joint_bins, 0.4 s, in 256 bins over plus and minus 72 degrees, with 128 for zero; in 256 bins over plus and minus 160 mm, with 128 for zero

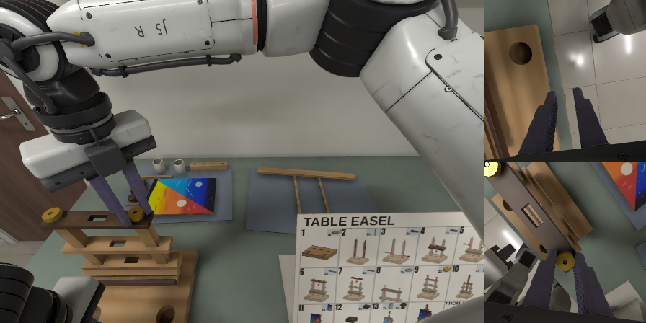R joints 118 -2 -101 79 -60 84 51, 412 76 1086, 0 0 -100, 42 -91 0, 24. L joints 96 51 -112 140 -101 76 -20, 280 180 900, 0 0 -100, -94 34 0, 24. Torso joints 398. Base. Head -20 40. Camera 150 -29 1377, 72 -26 -64, -34 -94 0

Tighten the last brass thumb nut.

136 126 118 129 139 120 208 40 128 128 128 128 128 128 128 47 128 128 128 128 128 128
